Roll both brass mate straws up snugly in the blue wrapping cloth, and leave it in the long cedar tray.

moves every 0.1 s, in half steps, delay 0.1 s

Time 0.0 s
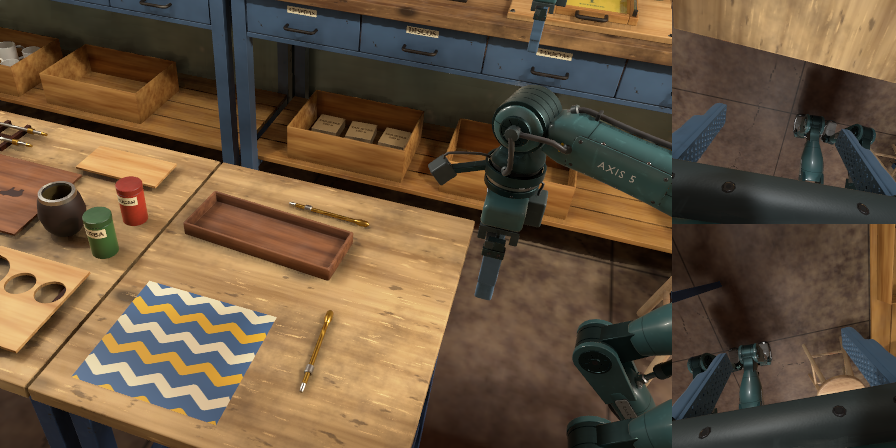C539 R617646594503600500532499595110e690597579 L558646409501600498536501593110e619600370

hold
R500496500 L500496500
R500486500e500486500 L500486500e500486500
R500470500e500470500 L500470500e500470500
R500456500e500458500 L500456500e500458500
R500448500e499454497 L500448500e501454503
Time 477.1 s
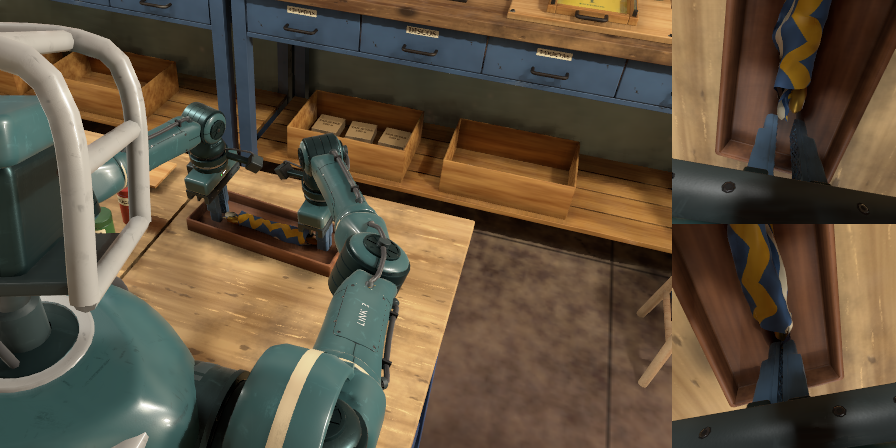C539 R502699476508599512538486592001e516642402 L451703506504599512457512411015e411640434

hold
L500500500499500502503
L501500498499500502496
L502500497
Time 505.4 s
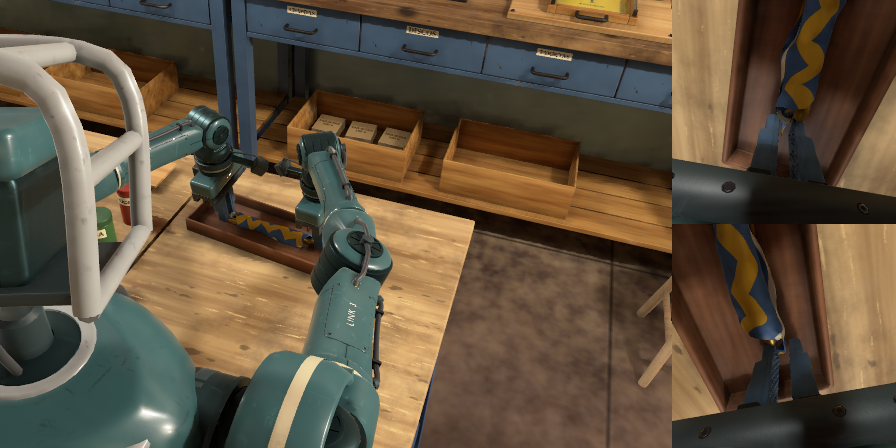C539 R501699478508599510541488590012e510642404 L454702505506598516455517412012e407641435

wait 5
R499500502
R496500502
R494500501502500501500 L501500498499500502500
R497500501
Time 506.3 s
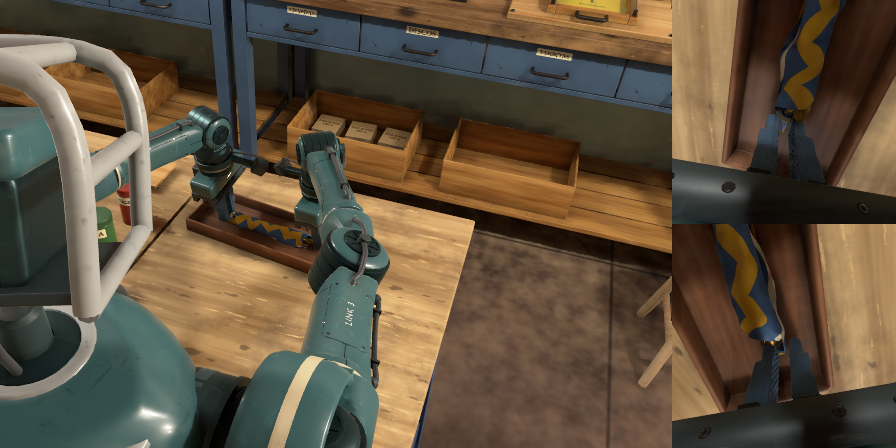C539 R500699478508599510541488590012e509642404 L454702505506598516455517412012e407641435

R500500500 L504498498
R496500502
L503498499
R496498502
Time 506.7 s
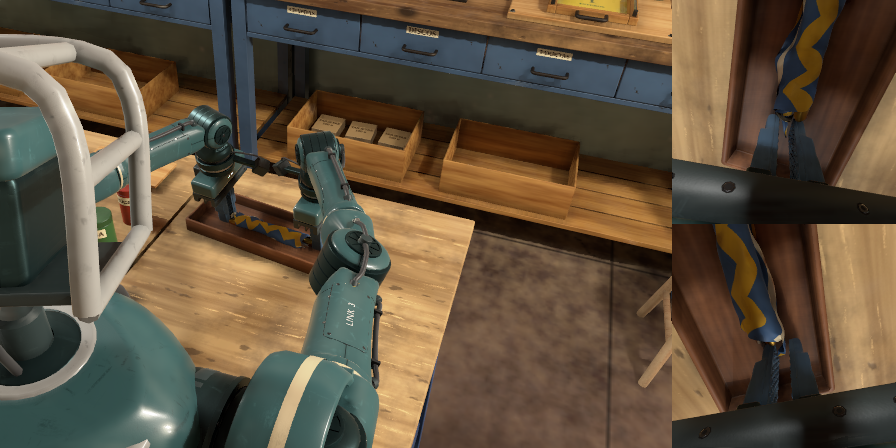C539 R500699478507599510541488590012e510642404 L455702505506599516455517412012e408641435

hold
hold
hold
L501500498
R501502498498500499505 L500500500500500500505
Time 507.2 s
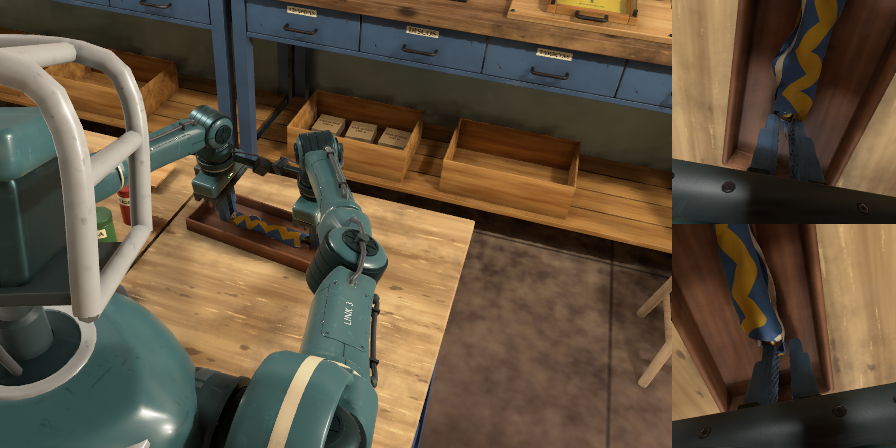C539 R500699479507599510541488590012e509642404 L455702505506599516455517412012e409641435

R506502494 L496500502
R509500494498502499500 L492500505
R511500493 L492500505
R508496495 L495498504500500500503
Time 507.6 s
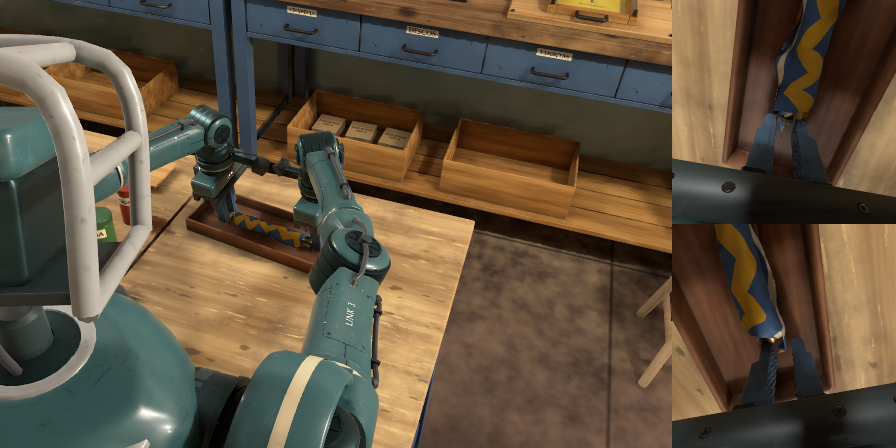C539 R501699478508599509542488590017e510642404 L454702505505599516455517412017e408641435

R506492494 L496494502
R505486496500500500505 L496486502500500500503
R505480496 L493480503
R502476497500500500509 L496478502500500500503
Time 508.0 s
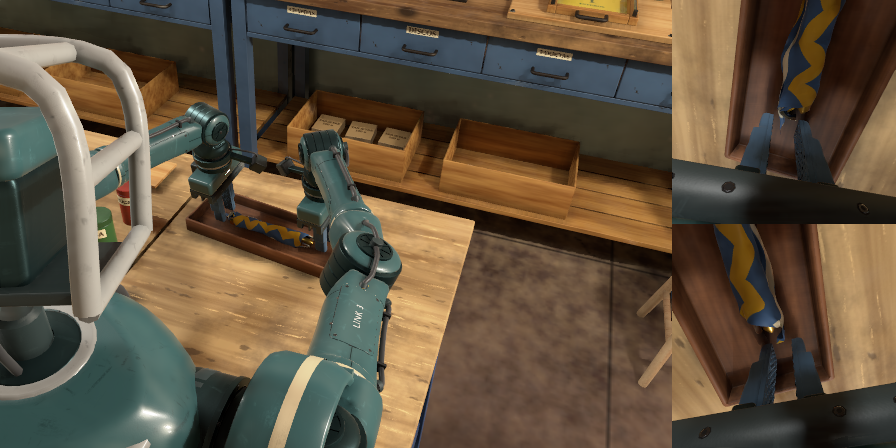C539 R502698477508599509542488590017e514643403 L453701506505599516455517412023e408640435

R502476497 L497478501
R499478497500500500506 L498478499500500500506
R498482496 L499480497
R496484495500500500506 L502482497500500500506
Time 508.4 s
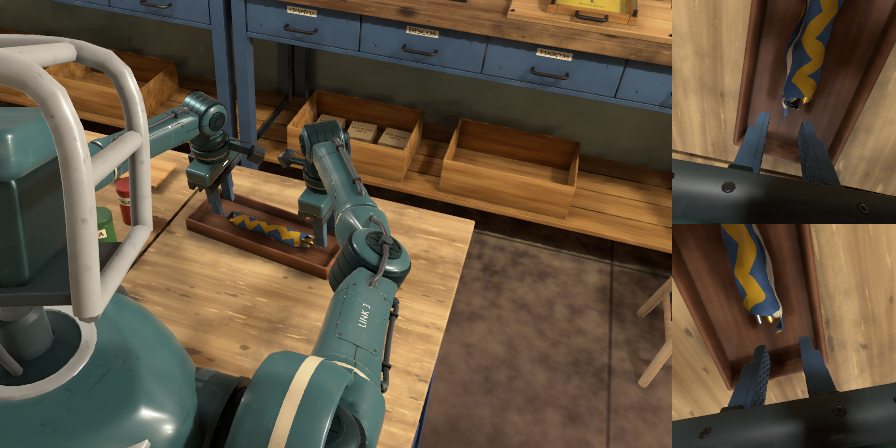C539 R502693476508599509542488590032e516641403 L452696506506599516455517412032e406638436

R495482497 L504484498
R492482497499500502506 L505484496500500500506
R489484498 L505484492497500501500
R487486499500500500506 L506484490497500501506
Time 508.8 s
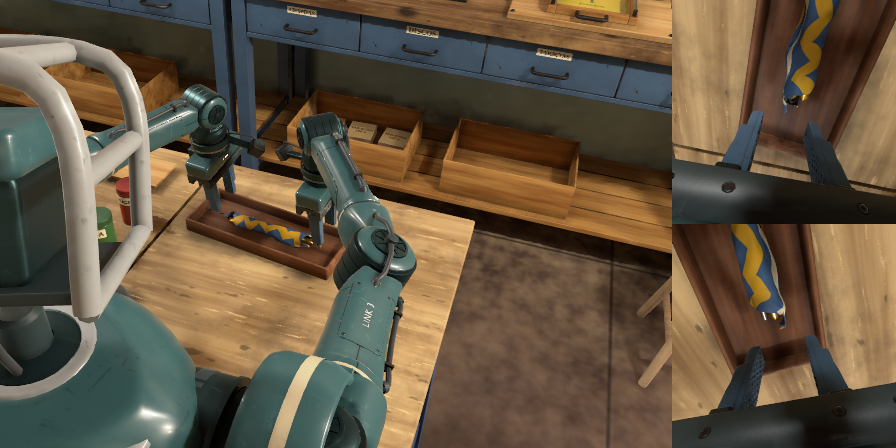C539 R501689475508599509542488590044e517640403 L453692506506599516455517412044e405637436

R485486498 L510486492
R488490497 L509488494
R494494498
hold
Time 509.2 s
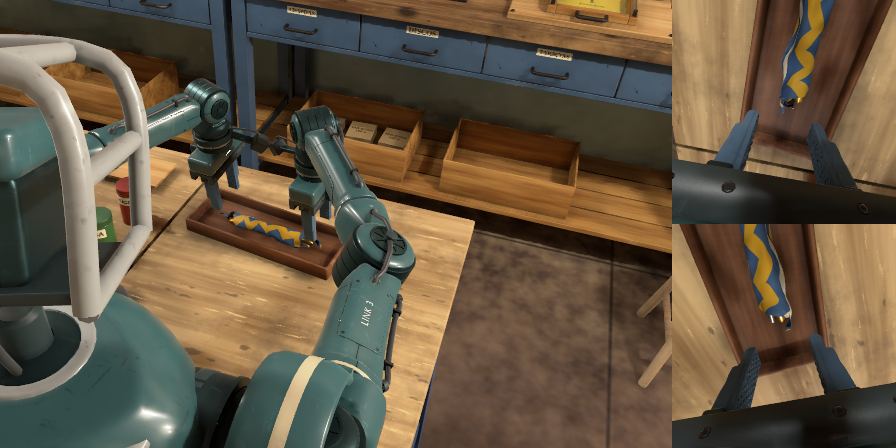C539 R498686475508599509542488590050e517639403 L455689504505599515455516412050e406636436

hold
hold
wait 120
R498488499500498500505 L498488496499500502505
R498476496500498500509 L494474494499500502510
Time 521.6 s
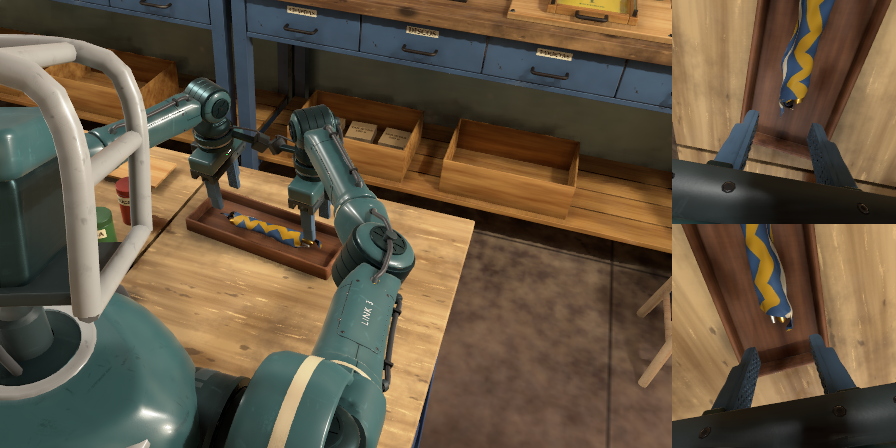C539 R498686475508599509542488590050e517639403 L455689504505599515455516412050e406636436

R498470492 L491468492
R499472487500500500505 L490472489500500500506
R498476485 L490476486
R496476483500500500505 L490476486498500499505
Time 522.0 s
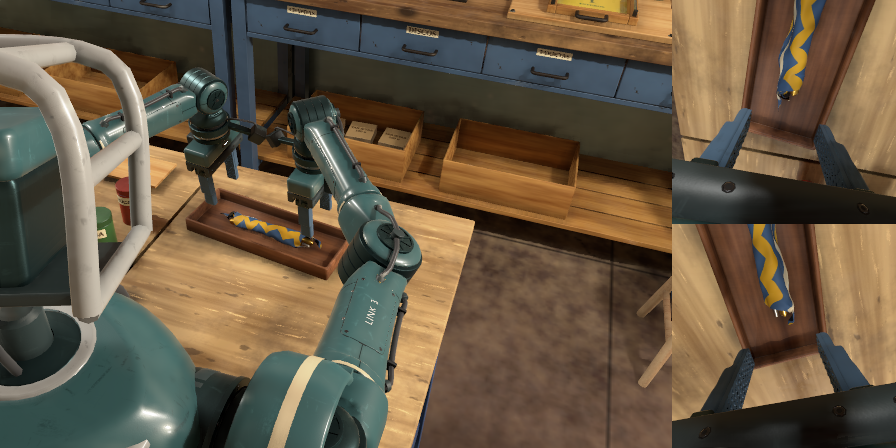C539 R498681473508599509541488590064e519637403 L453684502505599515455515412065e402634437

R497478482 L488478485
R499478483500500500504 L486478484500500500503
R498480480 L486478481499500502500
R497480479500500500503 L487480480499500502503
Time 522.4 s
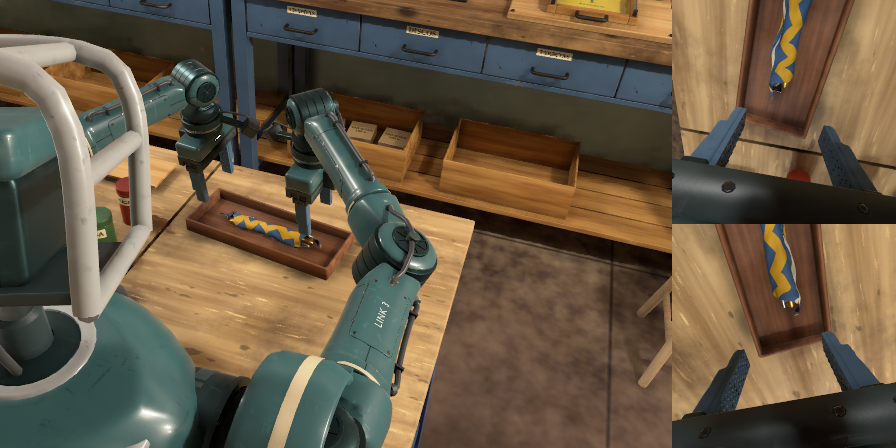C539 R497676470508599510541488590073e524637401 L451679499505599514455515412073e396633438

R499480476 L485482479
R498482473499500502503 L486482477498500499504
R496482469 L486482474497500501500
R495484466500500500504 L485484472497500501503
